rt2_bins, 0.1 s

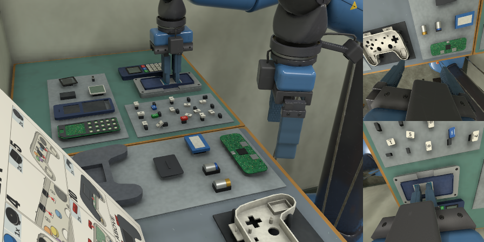R 380 -297 25, 0 0 -100, 93 -38 0, 14. L 492 117 111, 0 0 -100, -71 -71 0, 94. Camera 959 420 448, -56 -65 -51, -76 65 1

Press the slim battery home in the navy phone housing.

0 128 129 128 128 128 128 217 128 128 128 128 128 128 0
